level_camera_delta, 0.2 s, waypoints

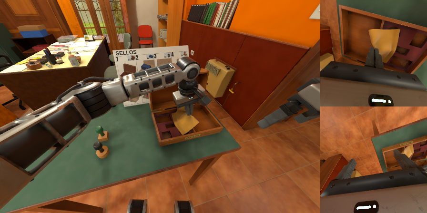R 335 227 185, -4 98 20, -99 0 -16, 110. L 130 345 332, 22 97 5, -94 22 -24, 2. Base. Camera 428, 0 68 73, 100 0 0

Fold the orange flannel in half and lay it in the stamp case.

R500500500501499500500 L531503508501500499498 B500500500
